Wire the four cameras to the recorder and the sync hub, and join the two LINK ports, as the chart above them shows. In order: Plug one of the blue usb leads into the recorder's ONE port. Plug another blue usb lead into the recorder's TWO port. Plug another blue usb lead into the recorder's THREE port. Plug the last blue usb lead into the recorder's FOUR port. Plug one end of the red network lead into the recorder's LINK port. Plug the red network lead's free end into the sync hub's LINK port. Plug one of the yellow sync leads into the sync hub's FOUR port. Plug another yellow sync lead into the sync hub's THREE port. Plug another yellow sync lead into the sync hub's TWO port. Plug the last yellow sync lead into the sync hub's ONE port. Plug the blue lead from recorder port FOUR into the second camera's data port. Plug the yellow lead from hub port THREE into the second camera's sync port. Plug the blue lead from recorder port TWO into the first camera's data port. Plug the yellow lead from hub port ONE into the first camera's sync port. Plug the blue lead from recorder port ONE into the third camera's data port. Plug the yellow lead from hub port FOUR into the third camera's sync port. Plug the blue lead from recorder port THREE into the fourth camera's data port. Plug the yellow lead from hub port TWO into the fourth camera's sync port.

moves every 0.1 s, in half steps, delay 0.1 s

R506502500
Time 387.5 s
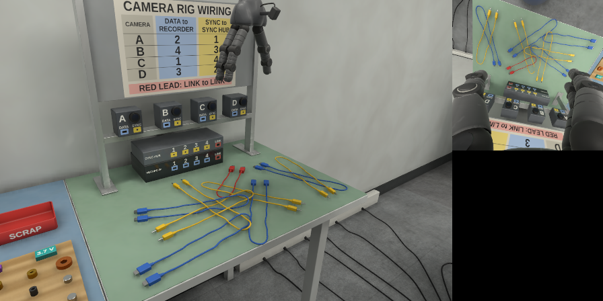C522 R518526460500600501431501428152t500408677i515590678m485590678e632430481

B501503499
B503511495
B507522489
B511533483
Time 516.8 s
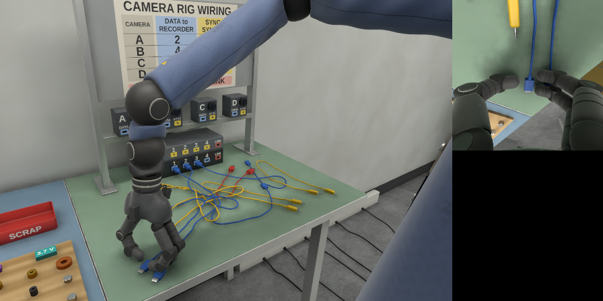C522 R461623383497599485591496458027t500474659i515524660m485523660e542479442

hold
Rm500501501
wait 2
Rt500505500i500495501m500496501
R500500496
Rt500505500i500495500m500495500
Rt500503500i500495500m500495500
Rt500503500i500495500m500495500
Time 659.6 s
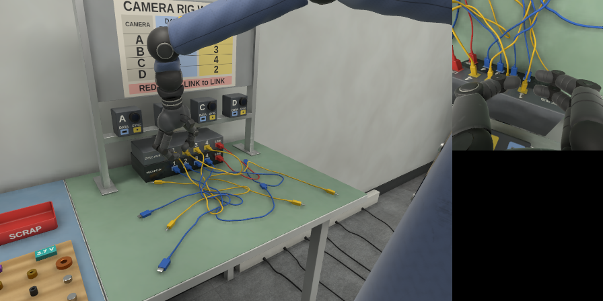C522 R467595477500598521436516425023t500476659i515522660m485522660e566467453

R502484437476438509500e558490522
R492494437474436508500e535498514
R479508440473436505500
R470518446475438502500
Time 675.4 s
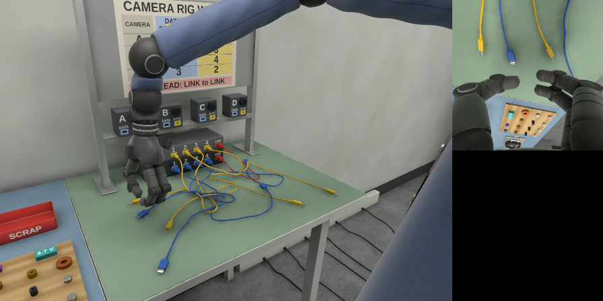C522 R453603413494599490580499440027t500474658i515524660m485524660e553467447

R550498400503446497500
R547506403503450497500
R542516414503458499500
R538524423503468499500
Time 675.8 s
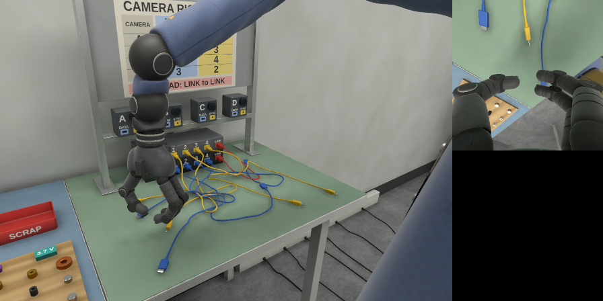C522 R464603393498600492597500475027t500474658i515524660m485524660e548461442

R533528438501482498500
R524526452501492498500
R512516473e487510494
R502504490
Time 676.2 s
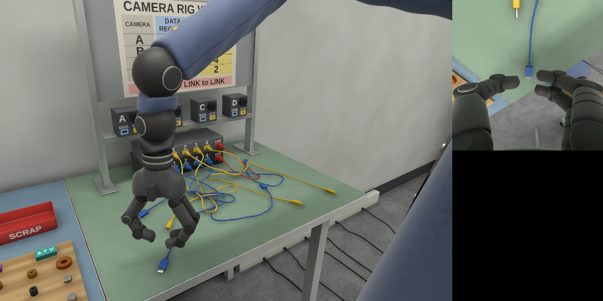C522 R470608382499600493599500487027t500474658i515524660m485524660e545463441

hold
hold
hold
R500518504500496500500
R499540511500494500500
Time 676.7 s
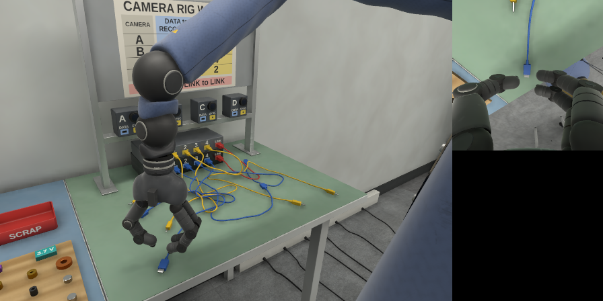C522 R471609381499600493599500487027t500474658i515524660m485524660e544463440

R499552511
R502550505500498500500
R502540501
R499528497
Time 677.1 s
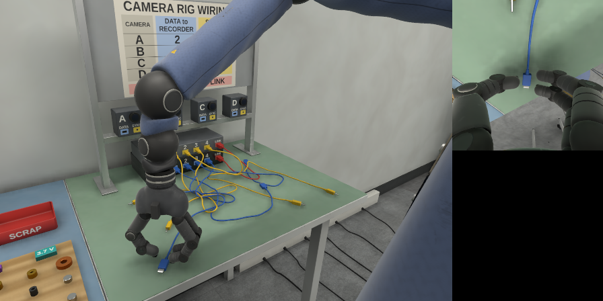C522 R471620383500600493600500490027t500474658i515524660m485524660e542472441

R499514497
hold
hold
hold
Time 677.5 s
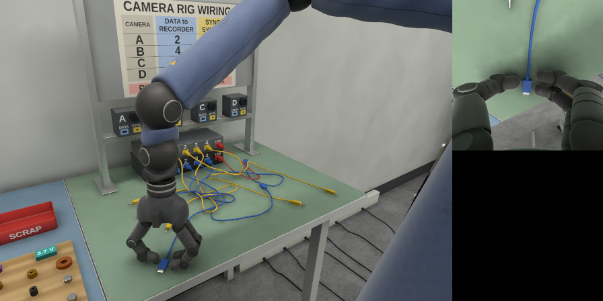C522 R471623383500600493599500490027t500474658i515523660m485524660e542474441

Ri500501501
hold
Ri500501502
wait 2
R501498498t500505500i500496501m500495500
hold
R499498497i500495500m500495500
Rt500503500i500495500m500495500
Rt500503500i500495500m500495500
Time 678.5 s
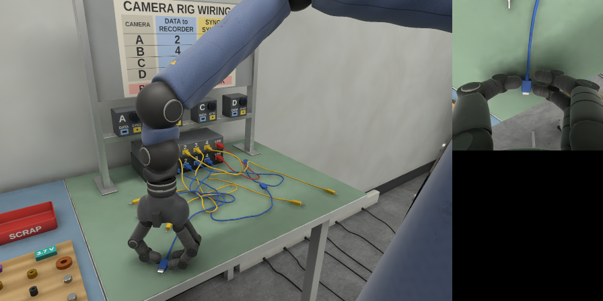C522 R471623383500600493599500490018t500479658i515519660m485519660e542474441

Rt500503500i500495500m500495500
Rt500498500i500495500m500501500
Ri500495500m500501500
Ri500495500
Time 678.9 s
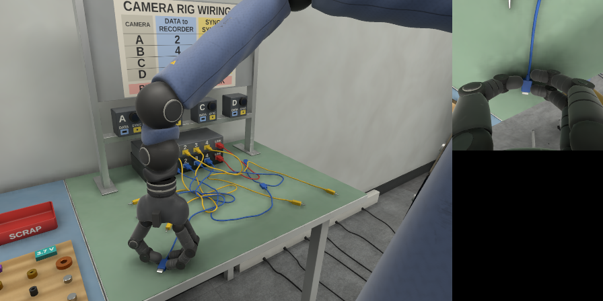C522 R471623383499600493600500490013t500479659i515513660m485517661e542473441

Ri500495500
Rt500504499i500499499m500497499
Rt500511495i500495496m500492496
Rt500516492i500490494m500487494
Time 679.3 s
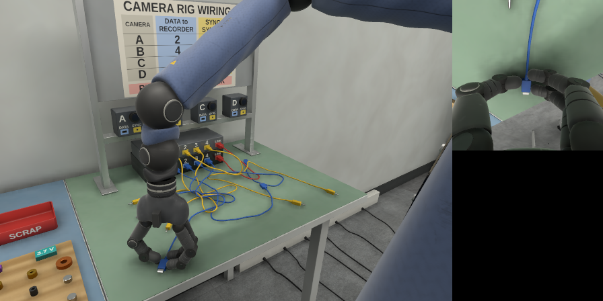C522 R471623383499600493600500490011t500479658i515509660m485516660e542474441

Rt500516491i500488493m500486493
hold
Rt500516491
R501494498
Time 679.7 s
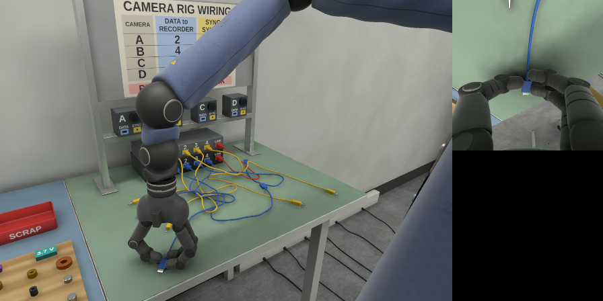C522 R471623383499600493600500490008t500482658i515509659m485515660e542474441

R501488498i500488493m500486493
R498480499e503486499
R497474501e506480501
R497466501e508478502
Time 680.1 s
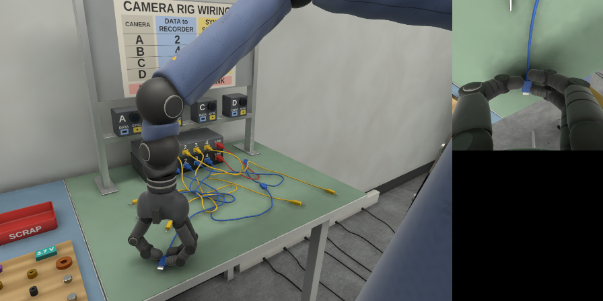C522 R471619384499600493600500490008t500482658i515509659m485515660e543470441

R497466501e510480502
R497476501e504488500
Re502498501
hold
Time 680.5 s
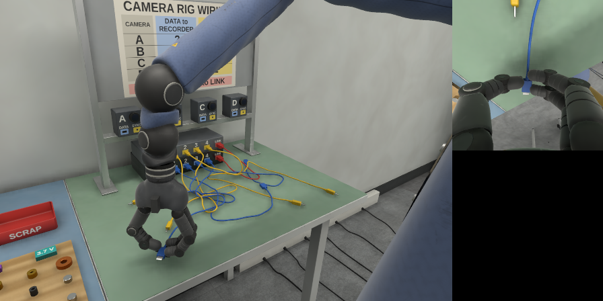C522 R470615384499600493600500490008t500482658i515509659m485515660e544467441

R499500497
hold
hold
R501470503500506500500
R500444509500514500500
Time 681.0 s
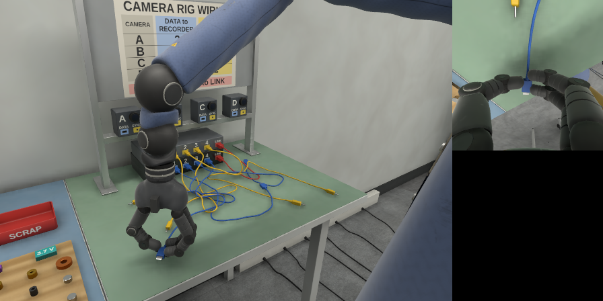C522 R470615384500600493599500490008t500482658i515509659m485515660e545466441

R500428524500528500500
R501428536501542498500e544464518
R502428554499554497500e552468521
R501434564499564497500e554476522
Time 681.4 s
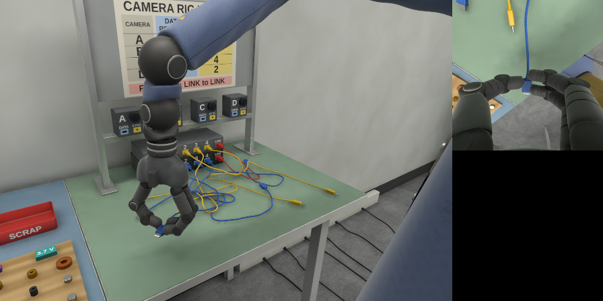C522 R471599391498600494594500465008t500482658i515509659m485515660e555458445

R502442573499570497500
R500448572499572497500
R501454575499576497500
R499460574499576497500e540502518
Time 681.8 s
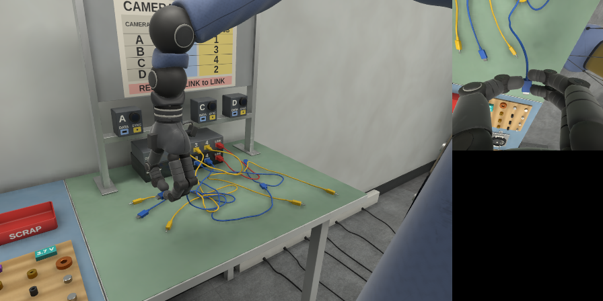C522 R471587407496600494563498422008t500482658i515509660m485515660e567456451

R499466574499576497500
R497468578501576498500
R498472576501576498500
R496472580499576497500e523512513
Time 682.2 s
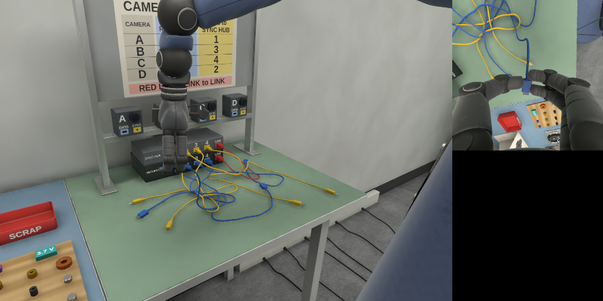C522 R471580424494600496510497401008t500482658i515509660m485515660e575457454

R496476582499574497500e517512510
R494476585500574500500e517512510
R493480587500572500500e514514508
R491482591500568500500
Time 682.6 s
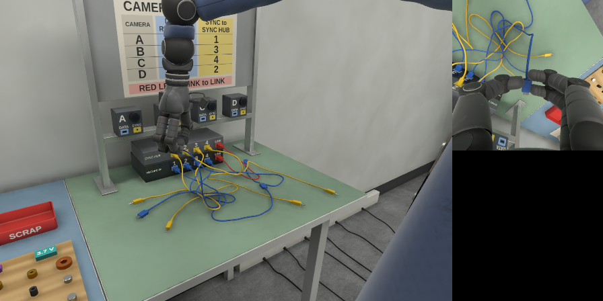C522 R470576443493600498455495411008t500482658i515509660m485515660e579459457

R489486592500560500500
R486490588500550500500
R484496583500534500500
R481500575502520501500e474512495
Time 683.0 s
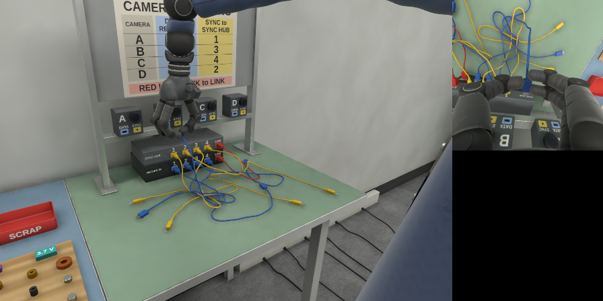C522 R468574463493600499422494437008t500482658i515509660m485515660e578463457

R478504563
R477506545
R486504522
R496500505
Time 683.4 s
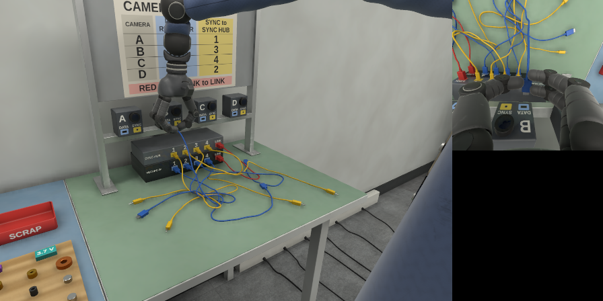C522 R463575476493600500419494442008t500482658i515509660m485515660e574465456

hold
hold
hold
hold
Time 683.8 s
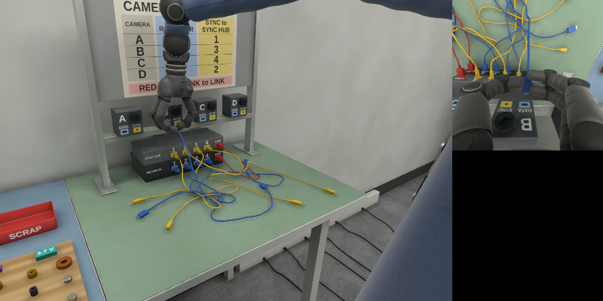C522 R463575476493600500419494441008t500482658i515509660m485515660e574465456

hold
R497498497
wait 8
R502496496
hold
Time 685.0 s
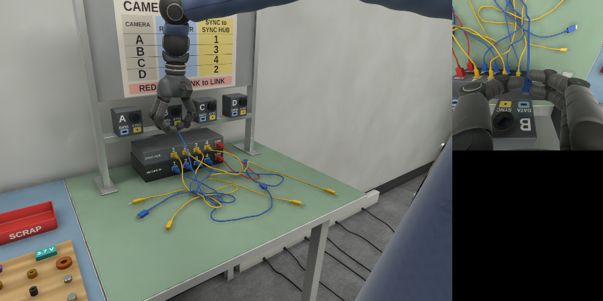C522 R463575476493600500419494441008t500482658i515509660m485515660e574465456

hold
hold
R495494506499502497500e478494490
R491492516497504497500e464488483
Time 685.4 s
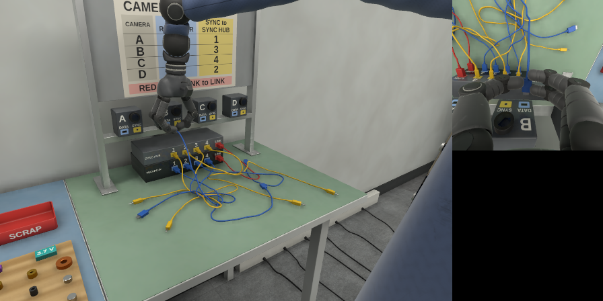C522 R463575477493600500419495442008t500482658i515509660m485515660e572464455

R485492518499502497500e464492483
R488494517e471494487
R490496513
R494498508
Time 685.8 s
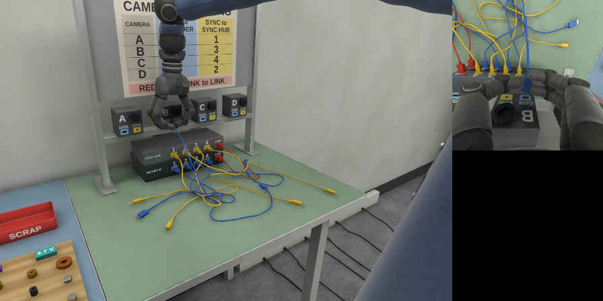C522 R460574481495600499418495443008t500482658i515509660m485515660e567461453

R495502506
R495502506
R494500504
R495498502
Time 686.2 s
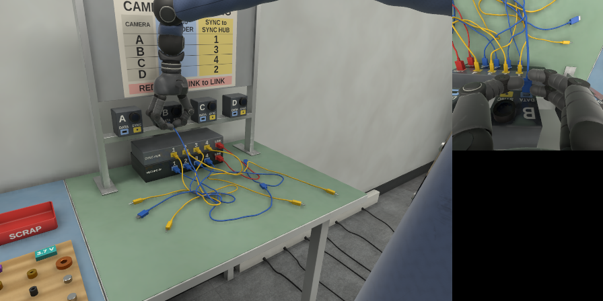C522 R459575483495600499418495443008t500482658i515509660m485515660e566462452

R496496505
R496496505
hold
hold
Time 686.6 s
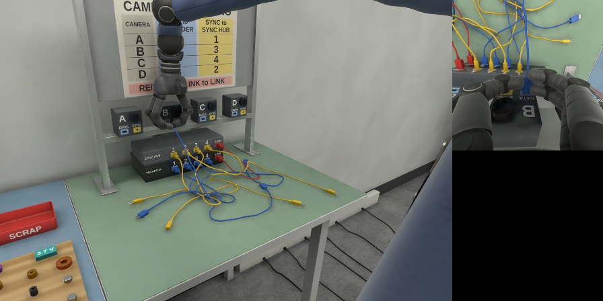C522 R459575483495600499418495443007t500482658i515509660m485515660e565462452

R496496505
R492496507
R491496509
R492496507
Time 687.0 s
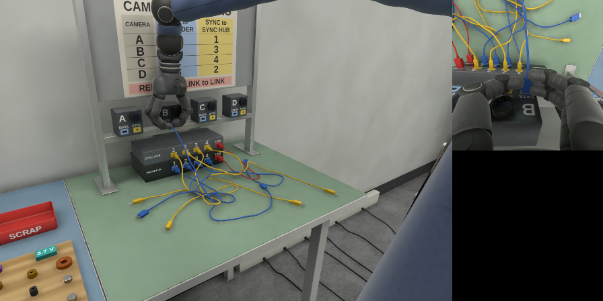C522 R458575484495600499418495443008t500482658i515509660m485515660e564463451

R495496506
hold
hold
R499496502
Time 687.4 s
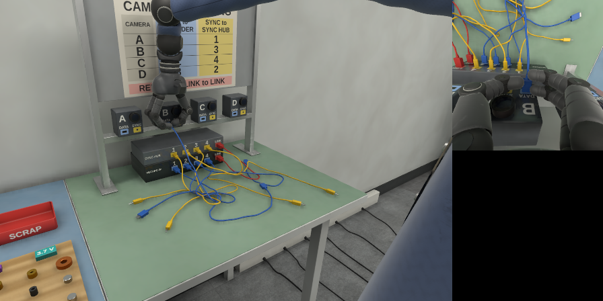C522 R458575484495600499418495443008t500482658i515509660m485515660e564463451

R502496496
R502496495
hold
hold
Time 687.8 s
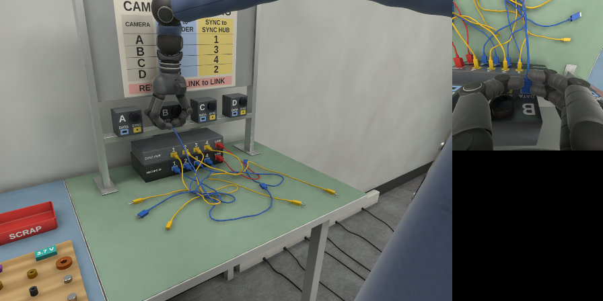C522 R458575484494600500418495443008t500482658i515509660m485515660e565462452

Rt500514492i500489494m500487494
Rt500506497i500499497m500496497
Rt500495500i500511499m500505499
Rt500492502i500512500m500508500
Rt500491502i500514501m500508500
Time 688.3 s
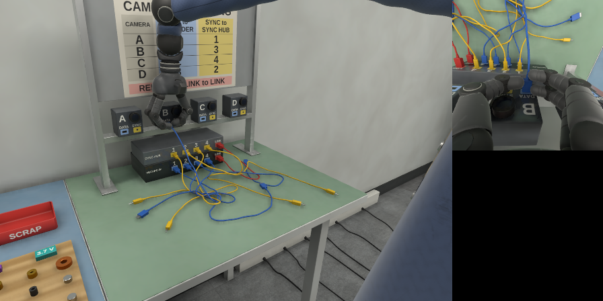C522 R458575484495600500418495443013t500481658i515514659m485518660e565462452

Rt500495500i500508501
Rm500502500
Rt500500499i500501500
hold
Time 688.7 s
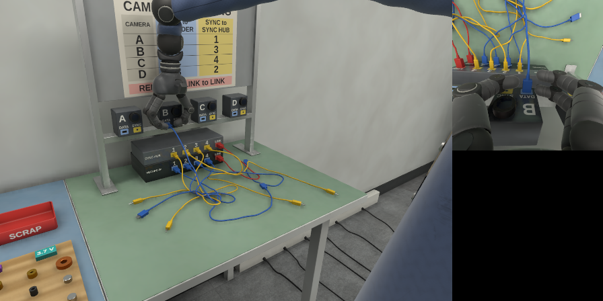C522 R458575484495600500418495443028t500474659i515524660m485525660e565462452

hold
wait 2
R508488482t500502500i500499500m500499500
R518480464500498500500t500505498i500496499m500497499
R527476446500488500500t500502500i500499500m500499500e530478507
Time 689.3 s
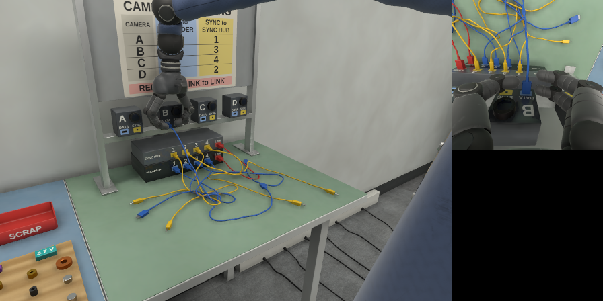C522 R460573481494600500419495442025t500476658i515523660m485524660e568461453

R531480433501476498500t500504498i500496498m500496498e529476504
R520484419503460499500t500499500i500499500m500499500e518474499
R508494411501446498500t500503499i500497499m500497499e505478494
R485510412501436498500t500499501i500500501m500500501e478486486
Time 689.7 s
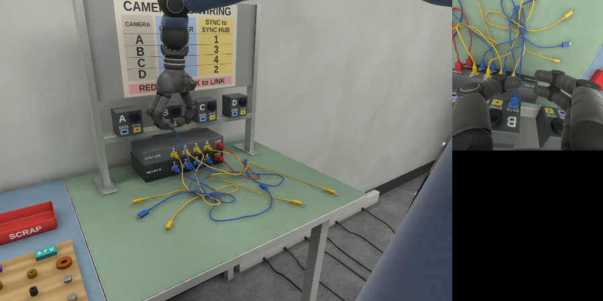C522 R465570464495600500438497422020t500478657i515521659m485521659e573454453

R465526418502430501500t500499501i500501501e456496480
R450538435502428501500m500501501
R443546452502426501500t500499501
R440554464502426501500
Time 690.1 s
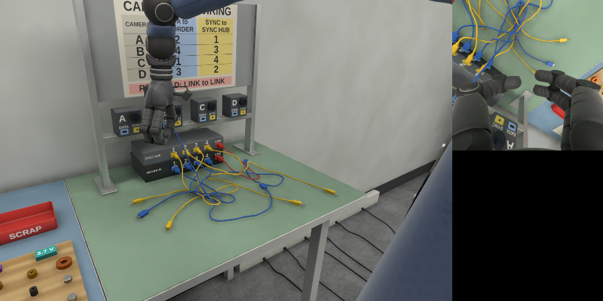C522 R455578451495600499487498401022t500477658i515521660m485521660e562453447

R440562473501426503500
R443568480502430505500e432532471
R449572486502434505500
R460572491503446503500
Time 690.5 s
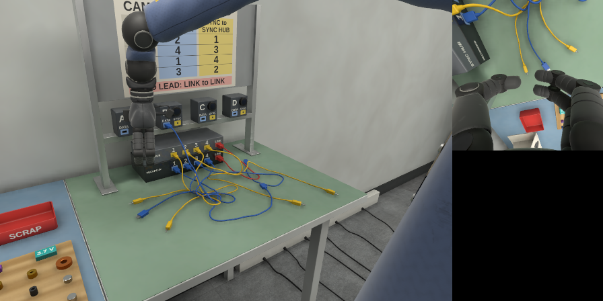C522 R444592447495600497534498406022t500477659i515521660m485521660e550458442

R469570495503458503500
R481564498501474503500
R490554498501488503500
R496530498501496503500e493540506
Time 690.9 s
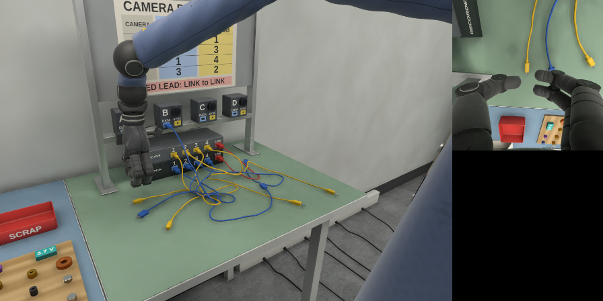C522 R438608446495600495559499419022t500477659i515521660m485521660e539468438

hold
hold
hold
hold
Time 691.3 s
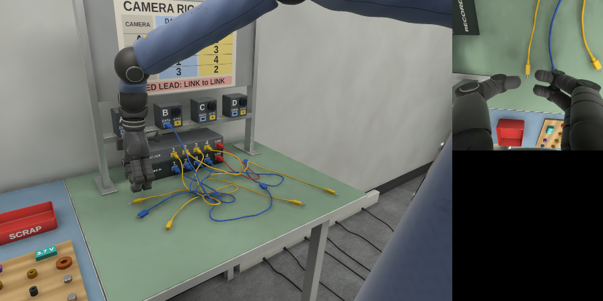C522 R438609446495600496559500420022t500477659i515521660m485521660e540470439

R507518503500498500500
R515540507500496500500
R514552504500496500500e501554512
R508548502e503560512
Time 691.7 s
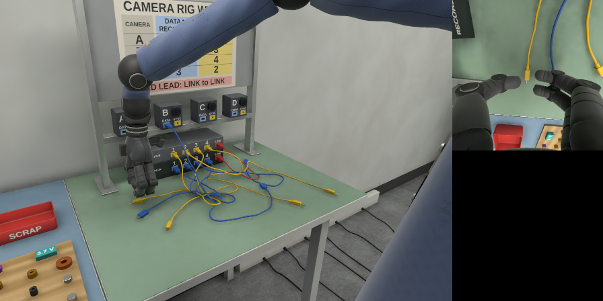C522 R440616447495600495561499421022t500477659i515521660m485521660e541476441

R504540500e498550505
R501528498e492532498
R500514496e496522500
Re495510498
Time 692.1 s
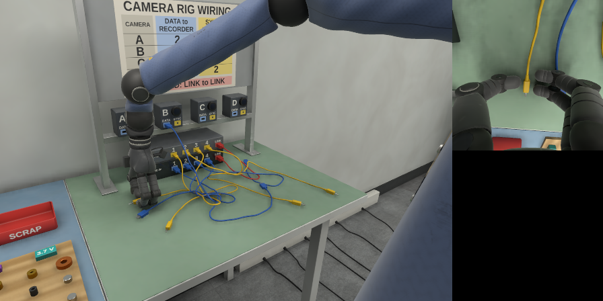C522 R440623447495600495561499421022t500477659i515521659m485521660e541482442

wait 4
Ri500502502
hold
hold
Rt500505500i500496501m500495500
R498498499
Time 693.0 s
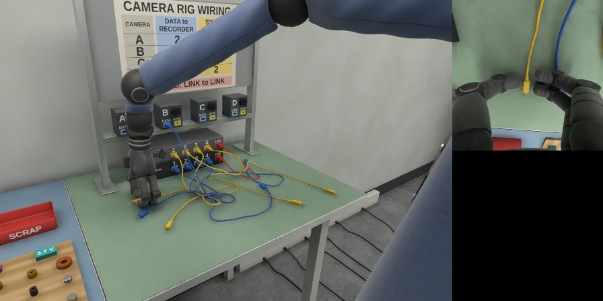C522 R440623447495600495561500421022t500477659i515521659m485521660e541482441

Rt500505500i500496501m500495500
Rt500504500i500495500m500495500
Ri500495500m500495500
Rt500503500m500495500
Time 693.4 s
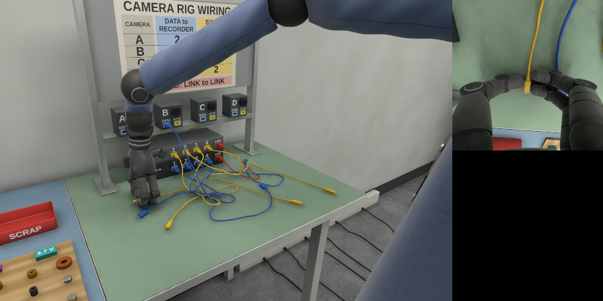C522 R440623447495600495561499421010t500483659i515515660m485515660e540482441

Rt500498500i500496501m500501500
Ri500496501
Ri500495500
Ri500495500
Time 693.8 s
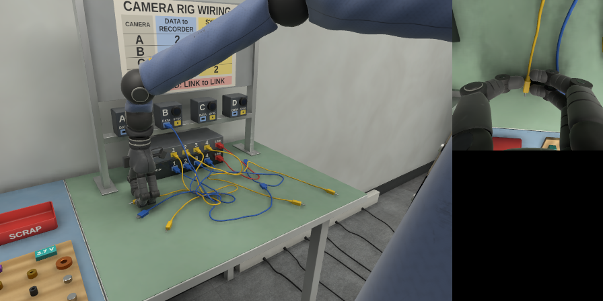C522 R440623447495600495561500421009t500482659i515511660m485515660e540482441

Ri500495500
Rt500505498i500498499m500497499
Rt500511494i500494496m500492496
Rt500516491i500490493m500487493
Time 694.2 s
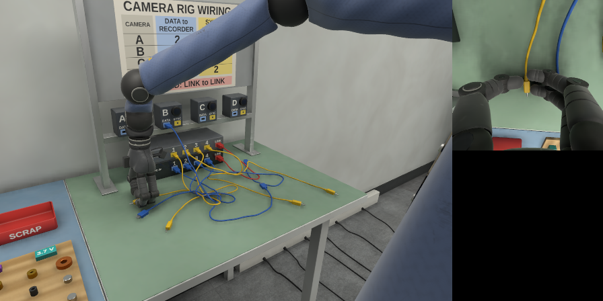C522 R440623447495600495561500421006t500482659i515508660m485515660e540482441

Rt500516491i500488493m500487493
hold
Rt500516491m500488494
Rm500487494
